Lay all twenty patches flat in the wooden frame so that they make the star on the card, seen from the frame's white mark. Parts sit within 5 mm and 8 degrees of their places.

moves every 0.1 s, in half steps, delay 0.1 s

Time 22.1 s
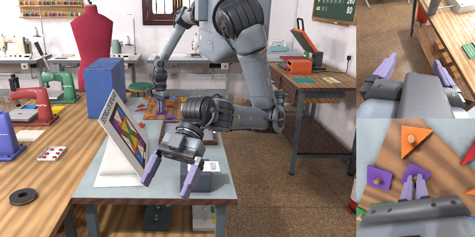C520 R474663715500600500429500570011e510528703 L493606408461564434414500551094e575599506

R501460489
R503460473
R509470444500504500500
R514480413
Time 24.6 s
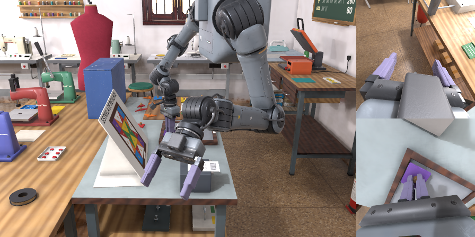C520 R490655616500600500440500580011e499562688 L493606408461564434414500551094e575599506

R500524503
R501524502498498501500
R499518498
R496510498
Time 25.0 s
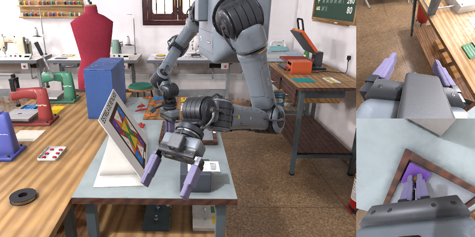C520 R490661617500600500439500580011e501563688 L493606408461564434414500551094e575599506

R497504497
R499502498500500500519
hold
hold
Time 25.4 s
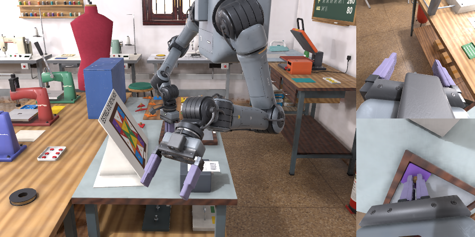C520 R490662616499600499439500579011e501564687 L493606408461564434414500551094e575599506

hold
hold
hold
hold
hold
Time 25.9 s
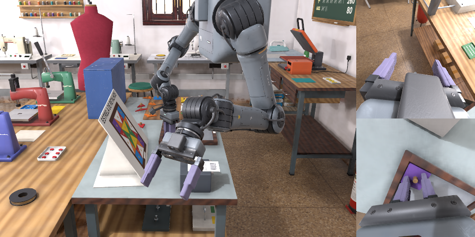C520 R490662616499600499439500580030e501564687 L493606408461564434414500551094e575599506

R500488500
R500478503
R499472511500504500500
R500472524502510499500
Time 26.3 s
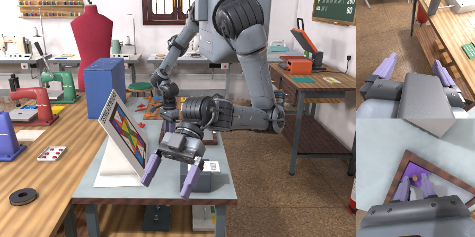C520 R490658617499600499440500580030e500562688 L493606408461564434414500551094e575599506

R499478554502522499500
R498486582500532500500
R498492603500536500500
R499496610500540500500
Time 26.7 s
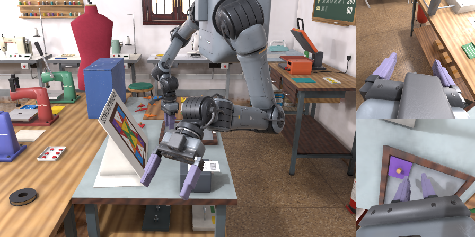C520 R489654631500600500456500590030e504551695 L493606408461564434414500551094e575599506

R499498610500542500500
R499498610498542501500
R497500612498540501500
R497500612499540498500
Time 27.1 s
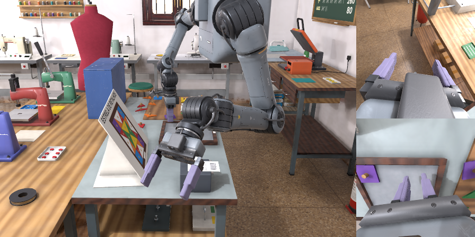C520 R489654659499600500490500600030e511526703 L493606408461564434414500551094e575599506

R499504610499542498500
R499508610500542500500
R497510606501540502500
R499512596502536499500
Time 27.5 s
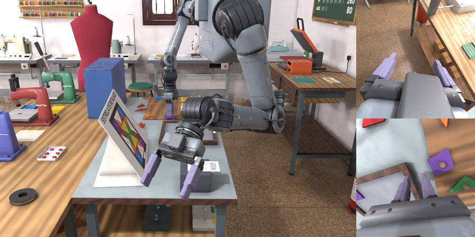C520 R489655680500600500519500598030e512518704 L493606408461564434414500551094e575599506

R499512578502528499500
R499510557500520500500
R501508531500512500500
R499504511
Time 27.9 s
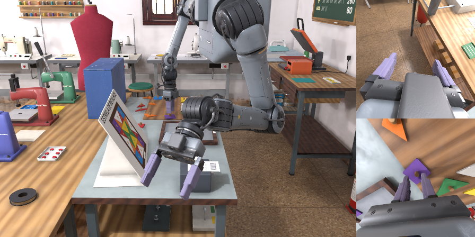C520 R488657696500600500538500593030e512516704 L493606408461564434414500551094e575599506

hold
R500500500
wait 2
R499510498
R499520498
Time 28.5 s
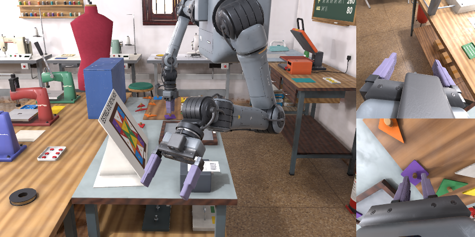C520 R488658697500600500539500592030e512517704 L493606408461564434414500551094e575599506

R499526498
R500524500
R500514500
hold
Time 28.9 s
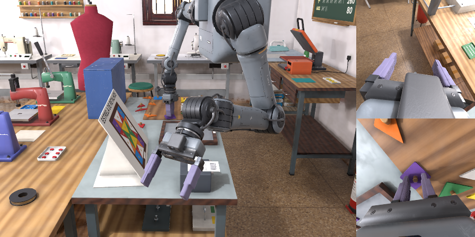C520 R488663696500600500538500592030e512522704 L493606408461564434414500551094e575599506

hold
R500500500500500500470
hold
R500502500
hold
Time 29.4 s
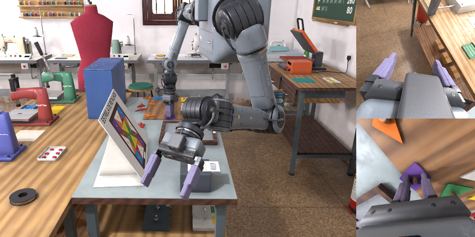C520 R488663697500600500538500592030e512522704 L493606408461564434414500551094e575599506

hold
hold
hold
hold
R500484500
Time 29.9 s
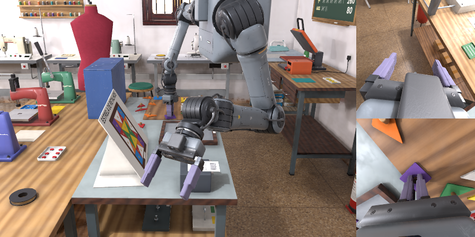C520 R488664697500600500538500592011e512523704 L493606408461564434414500551094e575599506

R502468499
R509460495500502500500
R522462483500504500500
R548472463500506500500 L500500500
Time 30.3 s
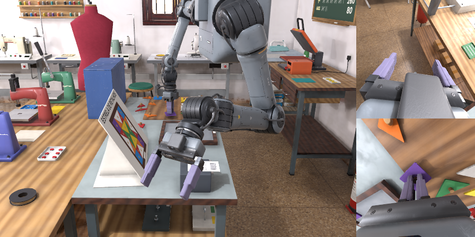C520 R489658696500600500539500592011e512517704 L493606408461564434414500551094e575599506

R570482446500510500500
R586490435500512500500
R592494429498514501500
R594500425498514501500
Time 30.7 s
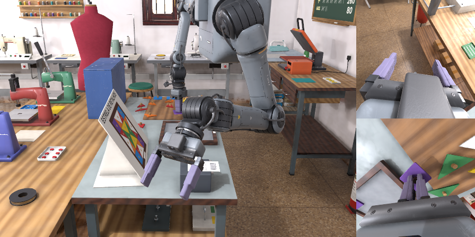C520 R503653685500600501545499589011e513510704 L493606408461564434414500551094e575599506

R595504427500512500500
R591508431499512498500
R583508437499512498500
R567508449500510500500
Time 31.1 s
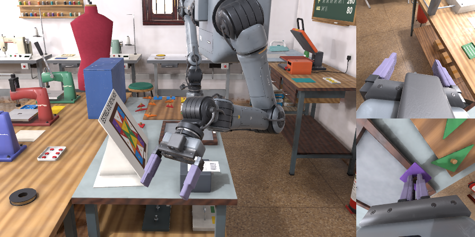C520 R524654669500600500554500584011e514516704 L493606408461564434414500551094e575599506

R548506463500506500500
R527504479
R512502492500502500500
hold
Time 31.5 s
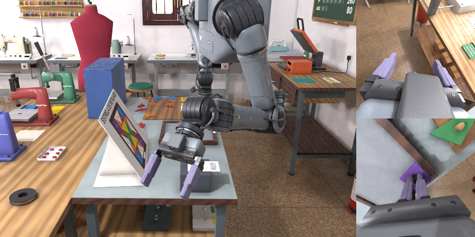C520 R535655660500600500559500581011e516524704 L493606408461564434414500551094e575599506

hold
hold
R499510498498502501500
R499520496500504503500
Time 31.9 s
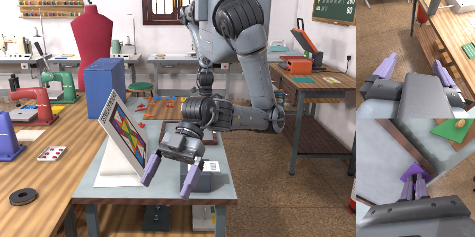C520 R536655660500600500559500580011e516524704 L493606408461564434414500551094e575599506

R500524497
R502524499
R500520503
R503512503
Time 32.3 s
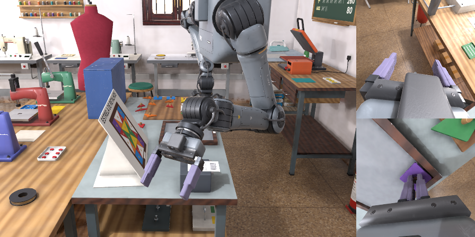C520 R536661660499600500561501580011e517529704 L493606408461564434414500551094e575599506

hold
R501500502500500500519
R500500500
hold
hold
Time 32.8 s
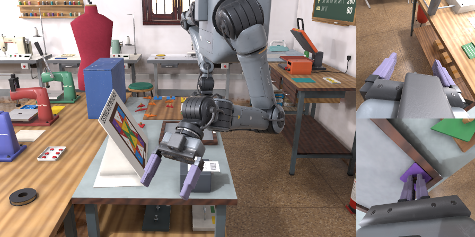C520 R536662660499600500561501580011e517530704 L493606408461564434414500551094e575599506

hold
hold
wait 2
R500490500
R500478503
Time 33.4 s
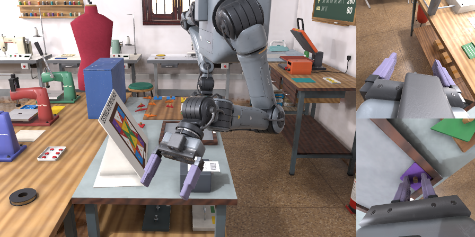C520 R536662660499600500561501580030e517530704 L493606408461564434414500551094e575599506

R498472513500504500500
R494472527499508498500
R486478557499514498500
R479486588500522500500
